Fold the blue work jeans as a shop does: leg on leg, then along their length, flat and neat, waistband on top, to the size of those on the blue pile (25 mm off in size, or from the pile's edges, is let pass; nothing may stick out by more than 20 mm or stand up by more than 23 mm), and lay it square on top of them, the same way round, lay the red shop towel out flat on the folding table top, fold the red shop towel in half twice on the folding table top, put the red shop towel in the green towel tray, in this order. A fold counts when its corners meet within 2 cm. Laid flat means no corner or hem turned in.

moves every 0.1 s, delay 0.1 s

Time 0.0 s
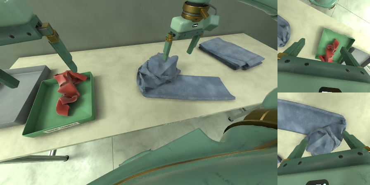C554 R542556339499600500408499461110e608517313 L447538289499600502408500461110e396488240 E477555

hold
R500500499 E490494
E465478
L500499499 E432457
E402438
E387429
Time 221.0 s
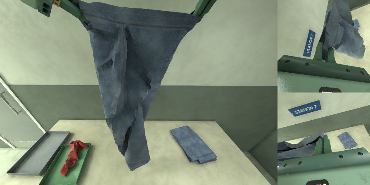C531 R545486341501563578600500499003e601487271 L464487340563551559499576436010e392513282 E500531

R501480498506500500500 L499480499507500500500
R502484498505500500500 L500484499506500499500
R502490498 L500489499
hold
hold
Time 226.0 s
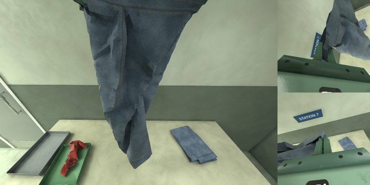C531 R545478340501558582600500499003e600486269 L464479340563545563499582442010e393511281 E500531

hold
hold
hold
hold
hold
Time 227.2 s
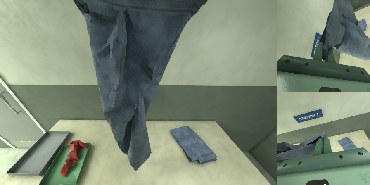C531 R545478340501558582600500499003e600486269 L464479340563545563499582442010e393511281 E500531

hold
hold
hold
hold
hold
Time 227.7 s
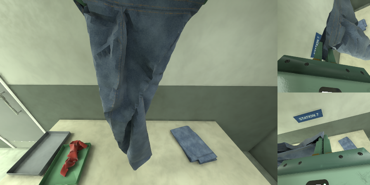C531 R545478340501558582600500499003e600486269 L464479340563545563499582442010e393511281 E500531

hold
hold
hold
hold
hold
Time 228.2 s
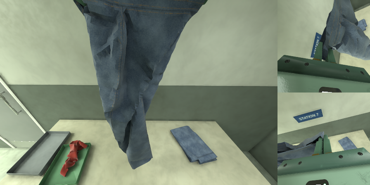C531 R545478340501558582600500499003e600486269 L464479340563545563499582442010e393511281 E500531

hold
hold
hold
hold
hold
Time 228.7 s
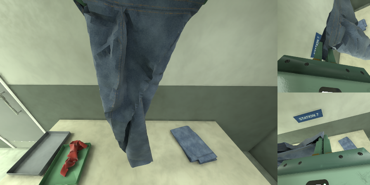C531 R545478340501558582600500499003e600486269 L464479340563545563499582442010e393511281 E500531

hold
hold
hold
hold
hold
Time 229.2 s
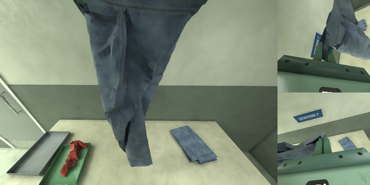C531 R545478340501558582600500499003e600486269 L464479340563545563499582442010e393511281 E500531

hold
hold
hold
hold
hold
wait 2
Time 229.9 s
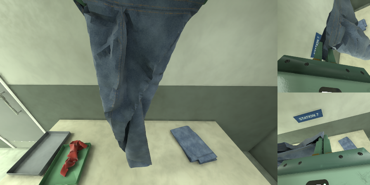C531 R545478340501558582600500499003e600486269 L464479340563545563499582442010e393511281 E500531

hold
hold
hold
hold
hold
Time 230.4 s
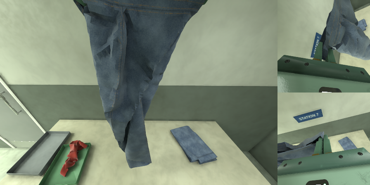C531 R545478340501558582600500499003e600486269 L464479340563545563499582442010e393511281 E500531

hold
hold
hold
hold
hold
